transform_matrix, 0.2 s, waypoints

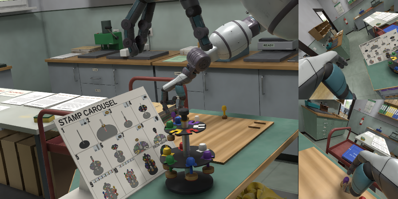R 838 -291 76, 0 17 -98, 100 0 0, 17, tips 21 32 153, 23 84 155, 9 54 92. L 512 605 489, 0 0 -100, -100 0 0, 119, tips 21 14 152, 30 -130 154, 6 -130 154. Base. Camera 241 1377 590, 38 -89 -25, -93 -37 -10
right matrix: 0.005 1.000 0.000 0.838 0.985 -0.005 0.175 -0.291 0.175 -0.001 -0.985 0.076; gripper: 0.017; thumb: 0.021 0.032 0.153; index: 0.023 0.084 0.155; middle: 0.009 0.054 0.092
left matrix: -0.001 -1.000 -0.004 0.512 -1.000 0.001 0.000 0.605 0.000 0.004 -1.000 0.489; gripper: 0.119; thumb: 0.021 0.014 0.152; index: 0.030 -0.130 0.154; middle: 0.006 -0.130 0.154
base: 0.000 0.000 0.000

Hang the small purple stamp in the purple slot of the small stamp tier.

right matrix: 0.006 1.000 0.003 0.837 0.984 -0.006 0.176 -0.289 0.176 0.002 -0.984 0.068; gripper: 0.016
left matrix: -0.001 -1.000 -0.003 0.511 -1.000 0.001 0.000 0.605 0.000 0.003 -1.000 0.489
